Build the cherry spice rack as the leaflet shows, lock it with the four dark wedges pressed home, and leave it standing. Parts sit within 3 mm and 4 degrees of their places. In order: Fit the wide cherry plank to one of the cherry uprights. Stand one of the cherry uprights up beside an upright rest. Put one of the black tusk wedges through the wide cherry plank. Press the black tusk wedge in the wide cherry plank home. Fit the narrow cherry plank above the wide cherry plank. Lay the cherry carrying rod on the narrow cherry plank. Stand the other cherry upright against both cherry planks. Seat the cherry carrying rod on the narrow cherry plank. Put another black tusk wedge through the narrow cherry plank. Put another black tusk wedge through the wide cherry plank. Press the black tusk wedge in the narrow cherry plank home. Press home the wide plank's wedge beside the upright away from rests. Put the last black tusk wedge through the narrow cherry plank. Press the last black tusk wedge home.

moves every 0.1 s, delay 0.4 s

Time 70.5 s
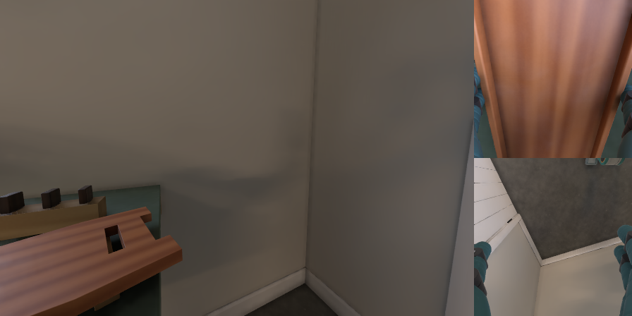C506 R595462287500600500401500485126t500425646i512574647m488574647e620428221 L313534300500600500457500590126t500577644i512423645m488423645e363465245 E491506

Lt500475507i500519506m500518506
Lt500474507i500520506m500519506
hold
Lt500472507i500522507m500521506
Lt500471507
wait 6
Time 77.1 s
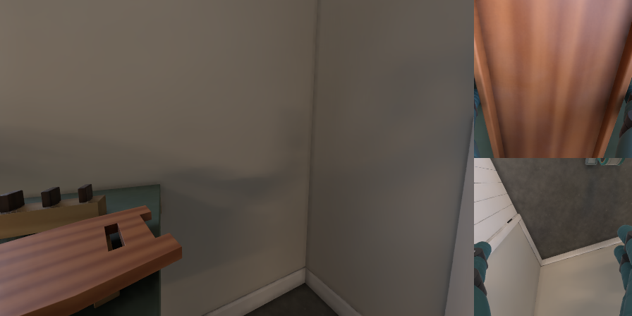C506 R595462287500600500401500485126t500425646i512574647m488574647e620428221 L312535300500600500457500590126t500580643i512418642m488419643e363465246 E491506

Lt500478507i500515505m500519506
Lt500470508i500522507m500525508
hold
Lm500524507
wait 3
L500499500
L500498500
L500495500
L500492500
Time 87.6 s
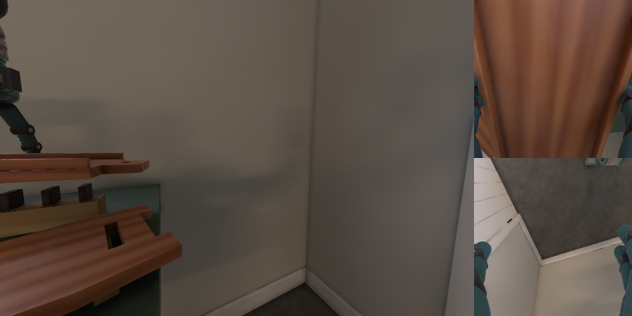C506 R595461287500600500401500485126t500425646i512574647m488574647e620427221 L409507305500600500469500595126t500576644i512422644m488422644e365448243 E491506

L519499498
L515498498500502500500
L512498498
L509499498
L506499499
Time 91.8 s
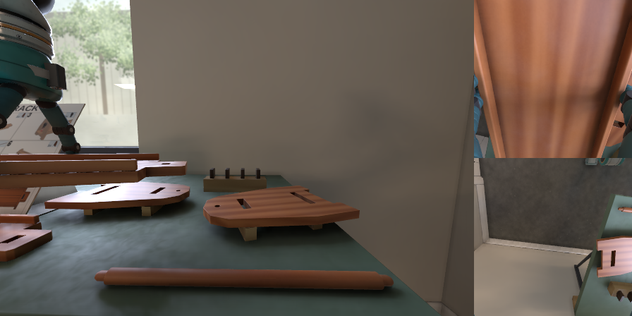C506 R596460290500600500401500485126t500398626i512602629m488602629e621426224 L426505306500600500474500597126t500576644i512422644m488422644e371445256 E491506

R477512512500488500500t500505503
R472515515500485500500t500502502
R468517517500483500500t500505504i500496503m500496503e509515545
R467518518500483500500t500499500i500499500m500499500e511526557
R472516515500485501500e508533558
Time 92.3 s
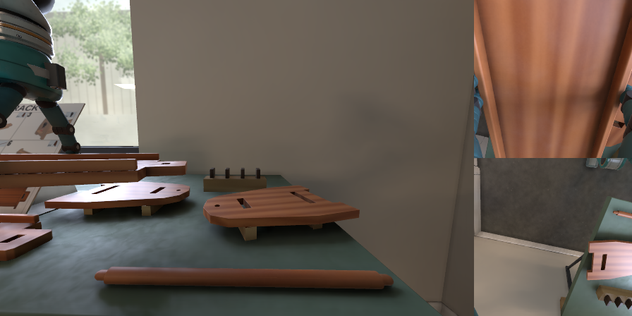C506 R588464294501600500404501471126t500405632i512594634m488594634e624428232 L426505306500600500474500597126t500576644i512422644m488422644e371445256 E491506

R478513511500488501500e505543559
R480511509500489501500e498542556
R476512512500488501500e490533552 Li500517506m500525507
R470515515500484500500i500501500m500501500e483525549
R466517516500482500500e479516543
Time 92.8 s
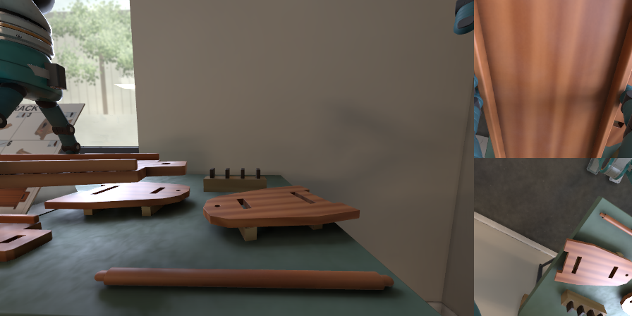C506 R573472302500600500417500445126t500406633i512592634m488592634e629443261 L426505306500600500474500597126t500576644i512422644m488422644e371445256 E491506

R465518516500482500500e477509537
R465517516500482500500e476504532
R465518517500482500500e477502528
R465518517500482501500e477502525
R465518517501481501500e477499522
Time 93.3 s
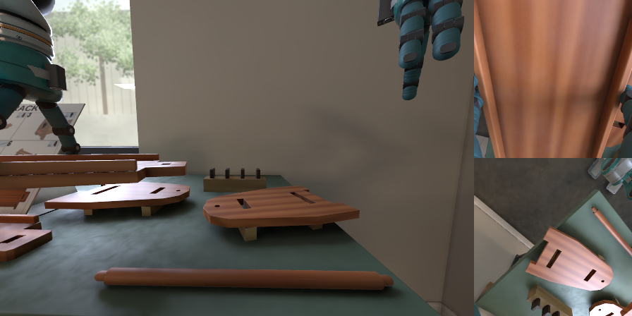C506 R557480310500600500436500423126t500406633i512594634m488594634e619456286 L426505306500600500474500597126t500576644i512422644m488422644e371445256 E491506

R467519516501481501500e477499520
R467517515501482501500e476495518
R467518514500482500500
R469520514500482500500e474507519
R471522513500482501500
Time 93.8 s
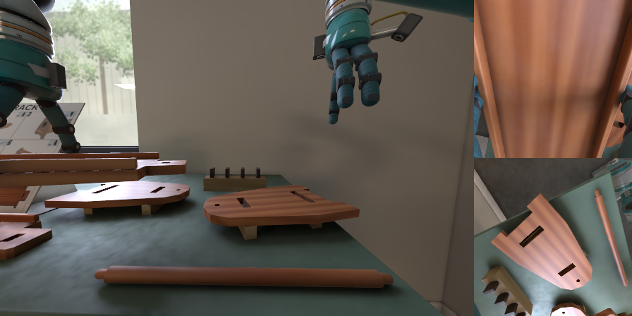C506 R538490319500600500466500406126t500406633i512593634m488593634e606455300 L426504306500600500474500597126t500576644i512422644m488422644e371445256 E491506

R472523511501482501500
R475524508501483501500
R478523506501484500500
R482520505500486500500
R486517504500489500500
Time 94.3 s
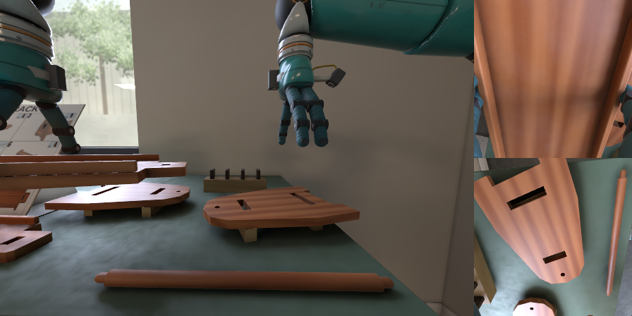C506 R521502326500600500500500400126t500406633i512593634m488593634e592460310 L426505306500600500474500597126t500576644i512422644m488422644e371445256 E491506

R490513503500492501500
R493508502501495501500
R496504500501497500500
hold
R500500500
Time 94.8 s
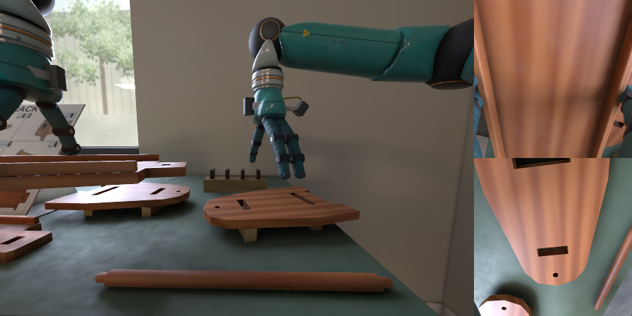C506 R512513329500600500524500403126t500406633i512593634m488593634e584467314 L426505306500600500474500597126t500576644i512422644m488422644e371445256 E491506

hold
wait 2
R500503500
R500507500
R501513500
R501517500
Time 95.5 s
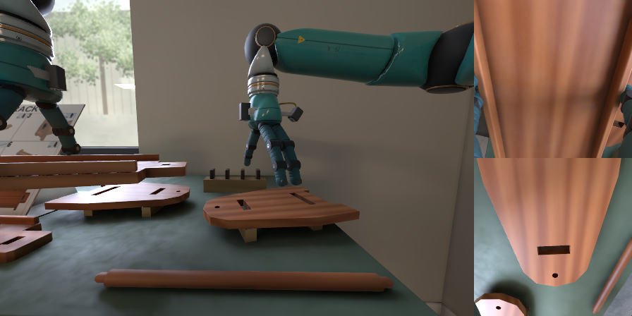C506 R511513329500600500526500403126t500406633i512593634m488593634e583467314 L426505306500600500474500597126t500576644i512422644m488422644e371445256 E491506

R501522500
R500524500
R501523500
R501518500
R501513500
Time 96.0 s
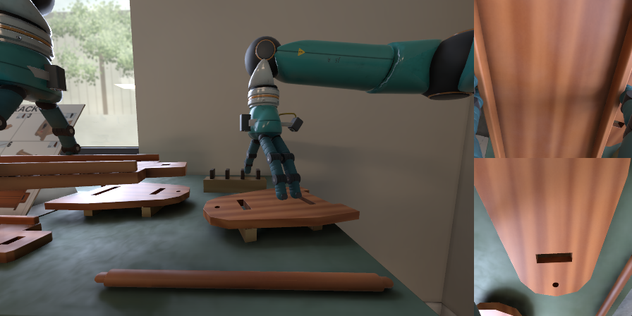C506 R511521329500600500526500403126t500406633i512593634m488593634e584471314 L426505306500600500474500597126t500576644i512422644m488422644e371445256 E491506

R500508500
R500504500
hold
hold
Rt500505504i500497502m500497502
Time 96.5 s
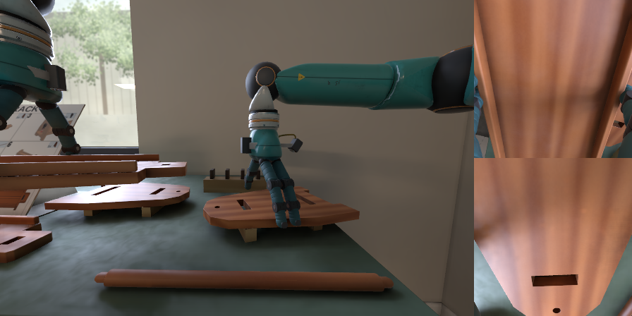C506 R512530329500600500526500403126t500406633i512593634m488593634e585476314 L426505306500600500474500597126t500576644i512422644m488422644e371445256 E491506

Ri500496503m500496503
Rt500506504
Rt500506504i500496503m500496503
Rt500505504i500493505m500493505
Rt500504503i500493505m500493505
Rt500505503i500493504m500493504
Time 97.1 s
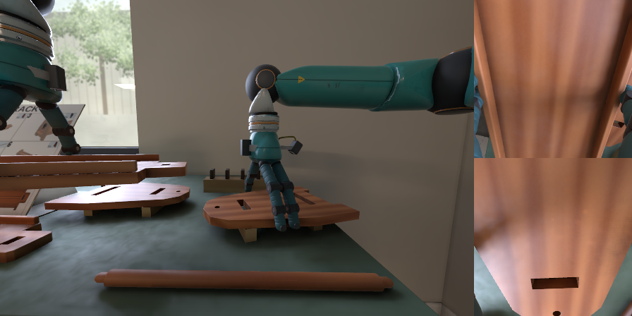C506 R512530329500600500526500403126t500410636i512590636m488590636e585476314 L426505306500600500474500597126t500576644i512422644m488422644e371445256 E491506

Rt500506503i500493504m500493504
Ri500498501m500493504
Rt500498499
Rt500498499m500498501
Rt500508504i500490505m500493503
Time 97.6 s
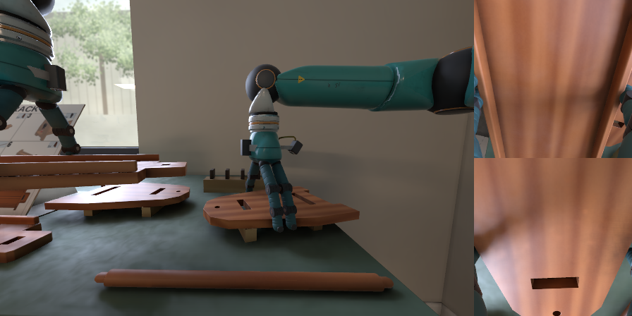C506 R512530329500600500526500403126t500418641i512583641m488581642e585476314 L426505306500600500474500597126t500576644i512422644m488422644e371445256 E491506

Rt500520507i500482507m500483505
Rt500529509i500475508m500476507
hold
Rt500528508i500475508m500477506
hold
R500499500
R500497500
R500495500
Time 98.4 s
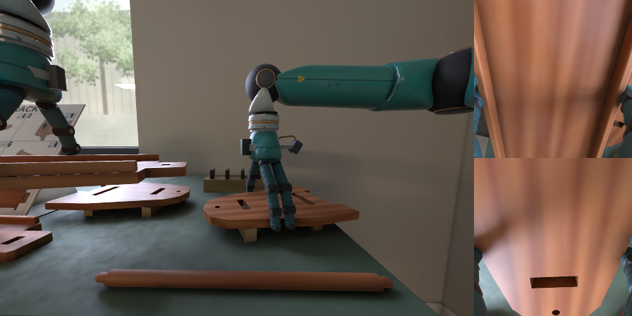C506 R511530329500600501526500403126t500420642i512581643m488576645e585476314 L426505306500600500474500597126t500576644i512422644m488422644e371445256 E491506

R500494500
R500494500
R500494500
R500495500
hold
R500498500
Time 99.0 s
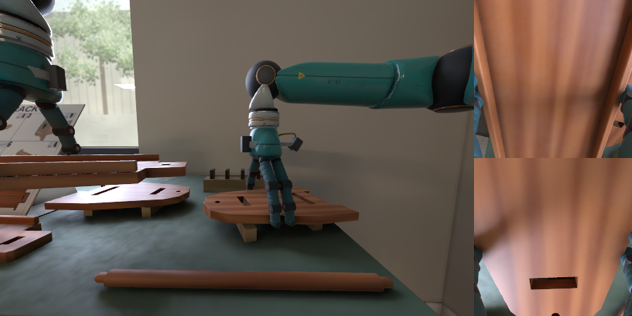C506 R512528329500600500526500403126t500419642i512580643m488575645e585475314 L426505306500600500474500597126t500576644i512422644m488422644e371445256 E491506

hold
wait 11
R500497499500500501500
R500496499
R501495500499500502500
R502493500499500503500i500477507m500477506
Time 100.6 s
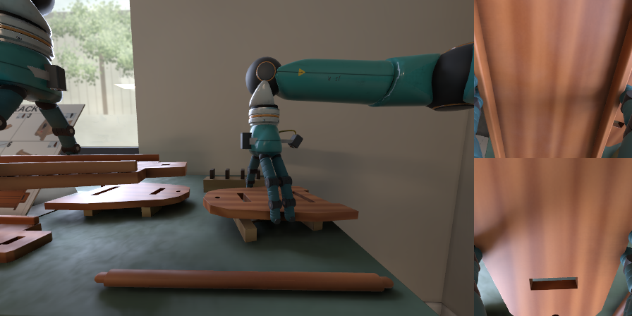C506 R512527329500600500526500403126t500419642i512580643m488575645e585474314 L426505306500600500474500597126t500576644i512422644m488422644e371445256 E491506

R503492500499500505500 Li500516506m500526508
R502490500499500506500
R502488501498500506500
R502487501498500507500
R503486500498500508500e515494493
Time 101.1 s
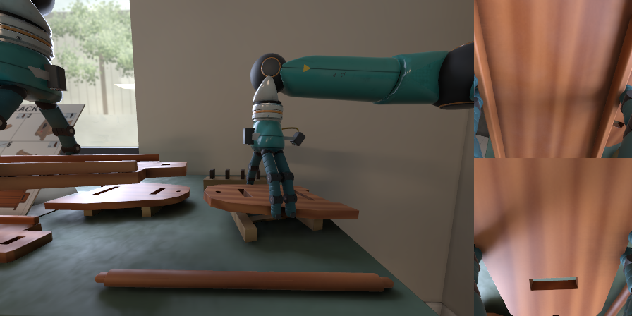C506 R512524329494600499526500403126t500419642i512580643m488575645e588474313 L426505306500600500474500597126t500576644i512422644m488422644e371445256 E491506

R503485500498500509500
R503484500497500509500
R503485500497500509500
R503486501498500509500
R504485500498500509500
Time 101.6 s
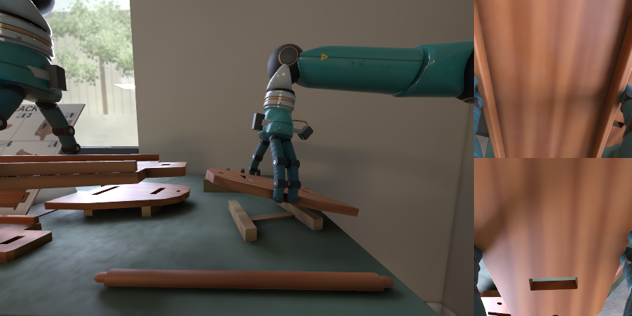C506 R513517329480598495526501403126t500419642i512580643m488575645e595472309 L426505306500600500474500597126t500576645i512422644m488422644e371445256 E491506

R504486500498500509500
R504488500498500509500
R504489501497500509500
R504489500497500509500
R504490500498500509500
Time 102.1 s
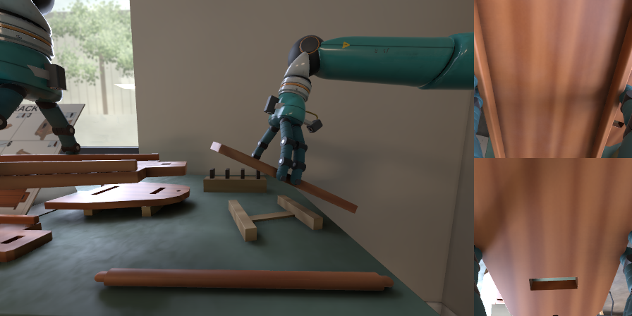C506 R514510329463593491526501403126t500419642i512580643m488575645e602471305 L426505306500600500474500597126t500576645i512422644m488422644e371445256 E491506

R503490500498500509500
R503490501497500509500
R503490501497500509500
R503491501498500509500
R503491500498500509500
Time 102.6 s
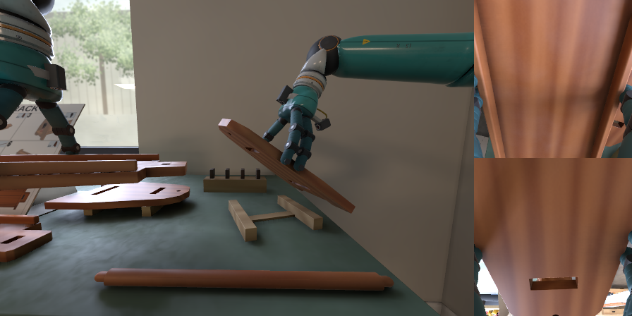C506 R516504330448584487526501403126t500419642i512580643m488575645e609472300 L426505306500600500474500597126t500576645i512422644m488422644e371445256 E491506

R504491500498500509500i500479507
R504491501497500509500
R504493500497500509500
R504493500498500509500
R504493500498500509500
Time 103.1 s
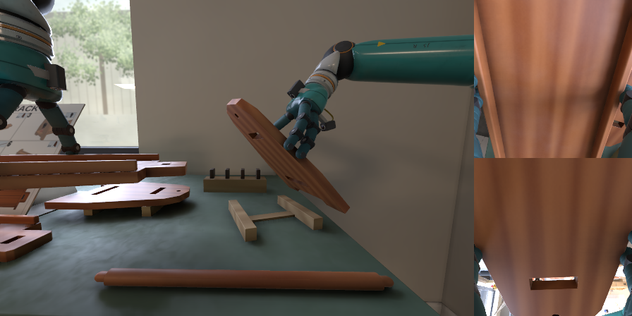C506 R517499330434574483526501403126t500419642i512580643m488575645e613473296 L426505306500600500474500597126t500576645i512422644m488422644e371445256 E491506

R504493501498500509500
R504494501497500509500
R504494501497500509500
R504495501498500509500
R503496500498500509500
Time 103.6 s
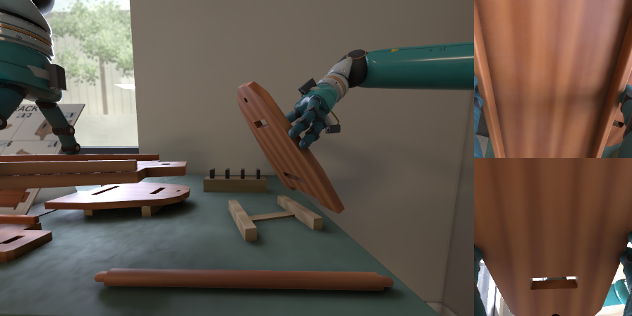C506 R519495330422559480526501403126t500419642i512580643m488575645e617476292 L426505306500600500474500597126t500576645i512422644m488422644e371445256 E491506

R503496500497500509500
R503496501497500509500e503505496
R504496501498500509500m500476507
R504496500498500509500 Lm500528508
R503496500498500509500
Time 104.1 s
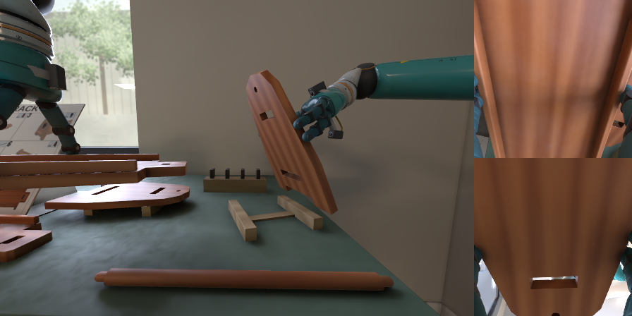C506 R520493331414546478525500403126t500419642i512580643m488575645e619480289 L426505306500600500474500597126t500576645i512422644m488422644e371445256 E491506

R503498500497500509500
R503499500497500509500
R502498500498499509500
R502499500498499510500
R502500500498500509500
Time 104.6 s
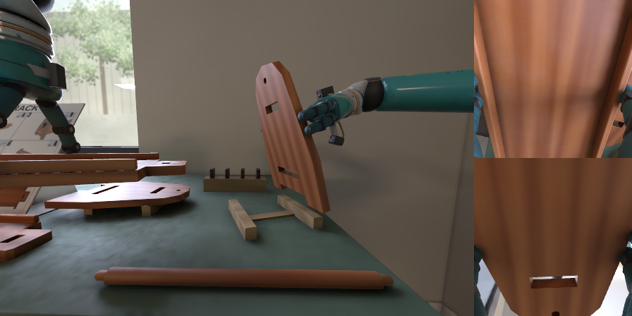C506 R522490331407529476525500403126t500419642i512580643m488575645e621484286 L426505306500600500474500597126t500576645i512422644m488422644e371445256 E491506

R502502499498501508500
R501503499498500507500
R501507500498500505500
R501511500
R500512500
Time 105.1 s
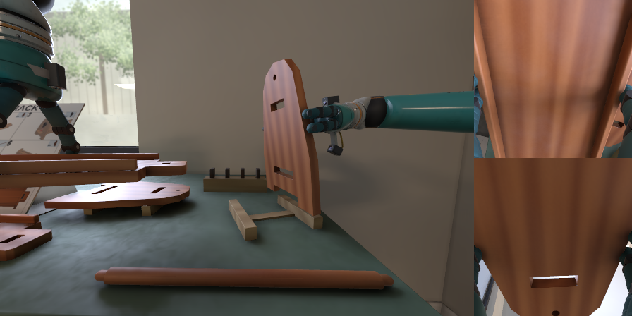C506 R523490331404513475525501403126t500419642i512580643m488575645e621491284 L426505306500600500474500597126t500576645i512422644m488422644e371445256 E491506

R500511499
R500507500
R500504500
hold
R500500499
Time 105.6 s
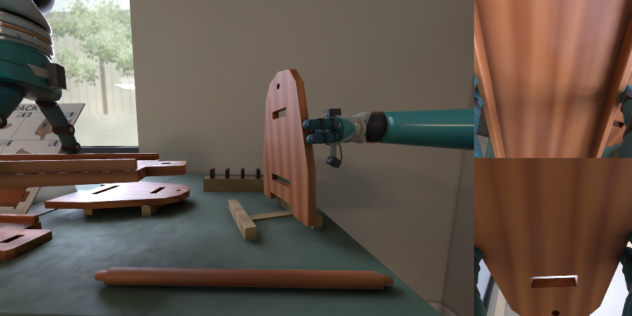C506 R523496331403508475525500403126t500419642i512580643m488575645e620496283 L426505306500600500474500597126t500576645i512422644m488422644e371445256 E491506

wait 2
R500500500 L502499500
R500500500500499501500 L505500501
R500500500 L509501502
R500501500500500501500 L512503503
R501501500500500502500 L515504504
